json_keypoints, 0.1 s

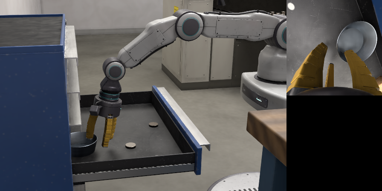R 679 18 36, 20 1 -98, 93 -32 19, 56. Camera 753 1160 572, -18 -93 -32, -98 19 0
{"arm": {"points": [655.0, 17.5, 153.3, 643.7, 30.1, 28.6, 714.3, 6.0, 42.9]}}

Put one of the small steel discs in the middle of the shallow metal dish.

{"arm": {"points": [652.8, 18.2, 140.7, 642.4, 30.6, 16.0, 712.0, 6.8, 30.4]}}
